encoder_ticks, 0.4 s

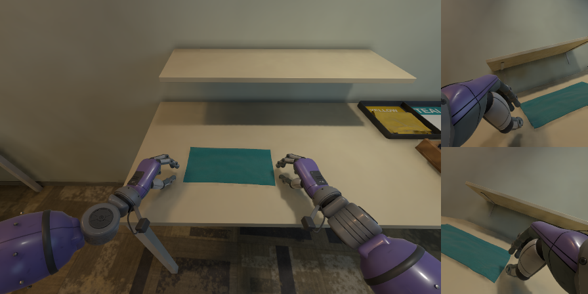R joints 18 41 -16 116 -5 -18 56, 512 -190 841, 59 33 -74, 78 2 63, 20, tips 15 29 124, 24 64 126, 6 64 126, -10 40 66. L joints 56 62 -72 115 -55 -34 131, 508 146 841, 56 -44 -71, -77 5 -64, 20, tips 15 -29 124, 24 -64 125, 6 -65 125, -10 -40 66. Torso joints 413. Base. Head 0 46. Camera 174 0 1294, 70 0 -72, 0 -100 0
2254,2515,1868,3365,1993,1848,2682,20,15,29,124,24,64,126,6,64,126,-10,40,66,2690,2753,1231,3352,1424,1664,3539,20,15,-29,124,24,-64,125,6,-65,125,-10,-40,66,413,0,0,2048,2049,2569

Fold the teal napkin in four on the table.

2244,2561,1891,3400,2025,1831,2696,20,15,29,124,24,65,126,6,64,126,-10,40,66,2688,2796,1245,3381,1431,1676,3551,21,15,-29,124,24,-65,125,6,-64,126,-10,-40,66,413,0,0,2048,2049,2568
